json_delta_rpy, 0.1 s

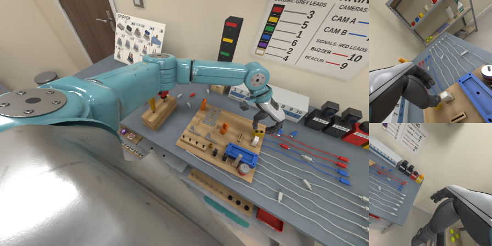R 369 -449 405, 0 0 -100, 100 0 0, 96, tips 15 -12 123, 21 106 124, 4 106 125. L 533 65 126, 0 0 -100, -38 92 0, 29, tips 15 -25 124, 21 -69 125, 4 -68 125. Base. Head 45 52. Camera 98 53 570, 43 43 -79, 71 -71 0

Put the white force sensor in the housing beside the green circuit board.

{"left": {"position": {"x": 0.7, "y": -1.9, "z": -9.6}, "rotation": {"roll": 0.2, "pitch": -0.1, "yaw": -1.7}, "grip": 0.31}}
